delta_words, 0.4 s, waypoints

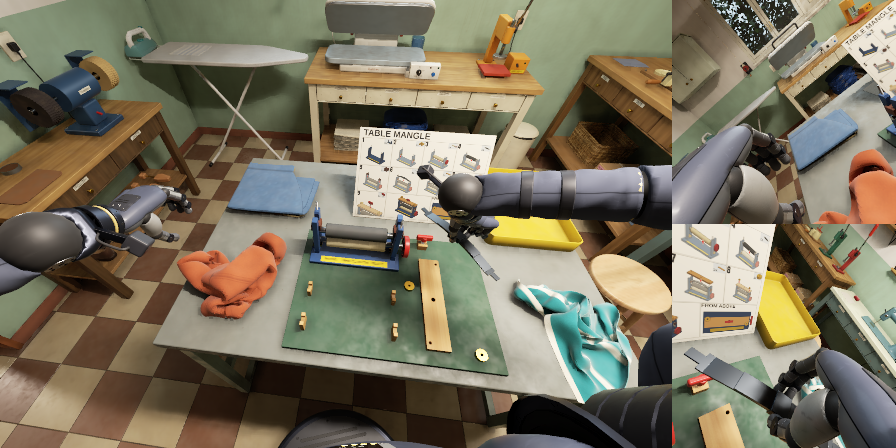R 300 511 407, 1 100 0, 87 -1 49, 22, tips 15 29 124, 23 66 125, 6 66 125, -10 42 56, -22 41 51. L -318 406 357, 5 94 34, -15 35 -93, 44, tips 15 -17 125, 21 -77 126, 4 -76 125, -12 -77 122, -27 -79 109. Base. Camera 709, 0 76 66, 100 0 0

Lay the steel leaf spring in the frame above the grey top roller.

R left 131 up 46 away 50 ccw 28 close 15t502519494i499489497m500490496r500499501l500500500 L right 0t500500500i500500500m500500500r500499500l500500500 B500500500
